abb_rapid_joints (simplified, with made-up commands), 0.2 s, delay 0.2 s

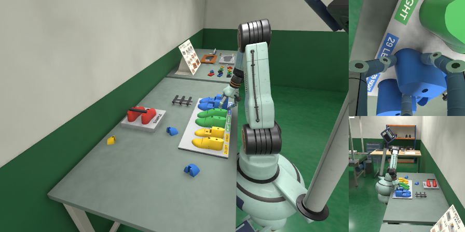R joints 117 26 113 34 49 -105, -167 -441 43, 20 -14 -97, 79 -56 25, 48, tips 0 -28 145, 29 17 146, -30 17 146. Torso joints 120. Base. Camera 425 396 598, -25 -81 -54, -95 30 -1
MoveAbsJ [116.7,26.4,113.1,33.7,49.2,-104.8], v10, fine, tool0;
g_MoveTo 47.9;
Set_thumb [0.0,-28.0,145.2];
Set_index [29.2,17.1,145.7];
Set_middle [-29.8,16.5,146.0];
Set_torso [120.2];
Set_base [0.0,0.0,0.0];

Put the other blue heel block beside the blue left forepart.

MoveAbsJ [117.0,26.1,114.0,35.3,47.8,-107.1], v40, fine, tool0;
g_MoveTo 32.8;
Set_thumb [0.0,-26.0,144.2];
Set_index [8.7,13.3,139.1];
Set_middle [-8.4,13.0,139.0];
Set_base [-0.1,0.1,0.0];
